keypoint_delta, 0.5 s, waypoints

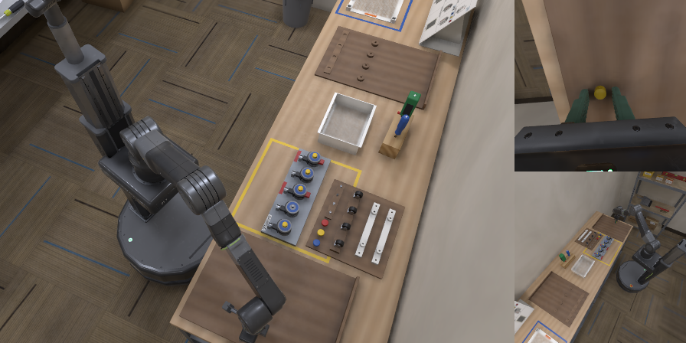R -6 1384 227, 0 100 0, 40 0 92, 35. Base. Camera 2189, 0 86 50, 100 0 0

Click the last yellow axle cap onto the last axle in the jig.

R499503501512499525490500473
